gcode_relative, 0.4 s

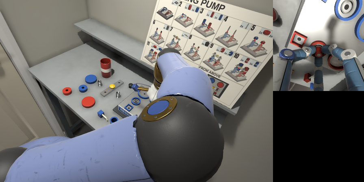R 491 -121 69, 0 0 -100, 99 -11 0, 15, tips 0 -15 146, 14 8 146, -13 8 146. Base. Camera 105 -231 589, 61 32 -73, 54 -84 8

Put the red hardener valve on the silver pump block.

G91 G1 X0.0 Y0.0 Z0.0 A0.0 B0.0 C0.0 S38.4
M100 (thumb) 0.0 -10.8 0.7
M100 (index) 8.6 4.9 -0.4
M100 (middle) -9.3 5.3 0.3
